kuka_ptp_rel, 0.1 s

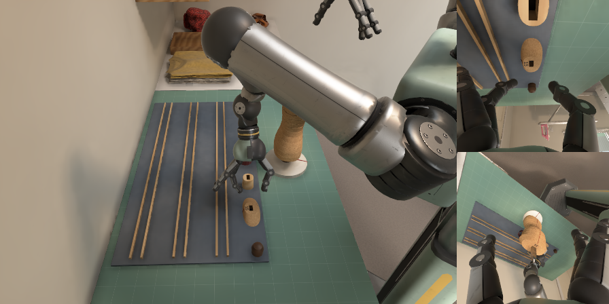R joints 168 34 -125 119 -79 61 -8, 368 -199 1255, -1 0 -100, -98 22 2, 126, tips 0 -76 145, 23 102 130, 0 74 147, -23 102 129. L joints 116 11 -135 110 -65 32 -148, 392 175 899, -33 32 -89, -79 -60 8, 52, tips 0 36 145, 23 -101 130, 0 -34 147, -23 -103 129. Torso joints 721. Base. Camera 85 694 1575, 45 -59 -67, -80 -60 0

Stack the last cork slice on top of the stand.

R: PTP_REL {A1 -0.05, A2 -0.01, A3 0.02, A4 0.01, A5 0.04, A6 -0.03, A7 0.06}
L: PTP_REL {A1 -2.55, A2 0.68, A3 0.24, A4 -1.11, A5 -0.65, A6 -1.81, A7 -0.14}
L: GRIP(52.4)
